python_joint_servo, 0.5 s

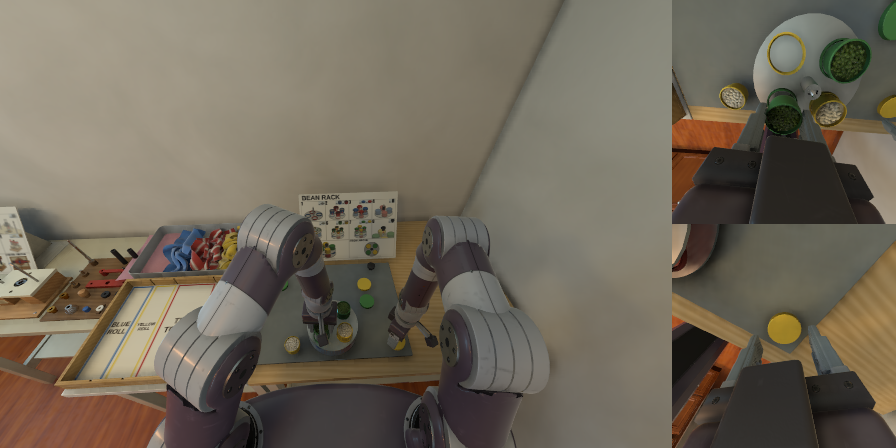R joints 5 26 48 105 1 2 -52, 332 -215 63, 0 0 -100, 73 -69 0, 67. L joints -29 31 23 115 0 11 26, 339 33 122, 0 0 -100, -7 -100 0, 48. Torso joints 799. Base. Camera 26 -4 860, 72 -2 -69, -3 -100 0
right.servo_j([0.092, 0.451, 0.834, 1.833, 0.011, 0.026, -0.916])
right.gripper.move(0.067)
left.servo_j([-0.510, 0.536, 0.403, 2.009, -0.008, 0.187, 0.451])
left.gripper.move(0.048)
torso.move(0.799)
base.move(0.000, 0.000, 0.000)

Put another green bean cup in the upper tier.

right.servo_j([0.096, 0.443, 0.851, 1.821, 0.034, 0.029, -0.941])
left.servo_j([-0.508, 0.564, 0.418, 1.994, -0.011, 0.160, 0.450])
left.gripper.move(0.038)
